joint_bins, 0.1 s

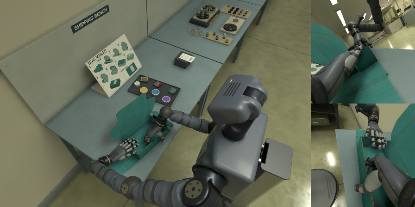R joints 4 10 -15 112 -145 90 165, 398 -82 26, -27 10 -96, 71 69 -13, 63, tips 17 8 125, 21 85 125, 4 85 125, -13 88 120, -28 89 109. L joints 51 9 -55 21 119 -95 -113, 499 54 3, -31 -51 -80, 25 77 -59, 27, tips 55 -104 74, 26 -140 101, 4 -153 102, -18 -145 97, -38 -126 81. Torso joints 795. Base. Camera 107 454 1152, 30 -56 -77, -88 -47 -1

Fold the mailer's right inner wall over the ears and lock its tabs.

128 128 128 129 127 128 128 166 128 128 128 128 128 128 128 128 128 128 128 128 128 128 128 128 128 128 127 128 128 128 74 128 128 128 128 128 128 128 128 128 128 128 128 128 128 128 128 128 128 128
